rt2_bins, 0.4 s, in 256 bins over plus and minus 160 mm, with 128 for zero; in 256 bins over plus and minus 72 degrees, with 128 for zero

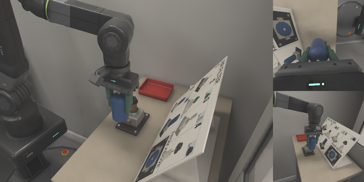R 510 120 1033, 0 0 -100, -99 -10 0, 53. Camera 815 -247 1443, -44 67 -60, 83 55 0

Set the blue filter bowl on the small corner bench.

0 130 110 90 128 128 51 155
